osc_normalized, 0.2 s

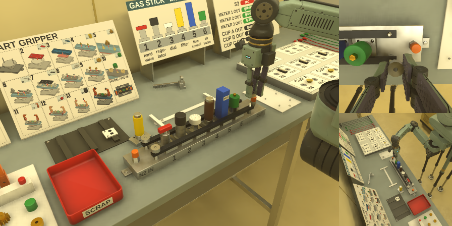R 568 -178 105, 0 0 -100, -3 -100 0, 22. Base. Camera 96 460 526, 69 -47 -55, -58 -81 -4

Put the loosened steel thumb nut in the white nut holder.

[0.057, -0.183, 0.021, -0.001, 0.002, -0.635, 0.79, 0.000, 0.000, 0.000]
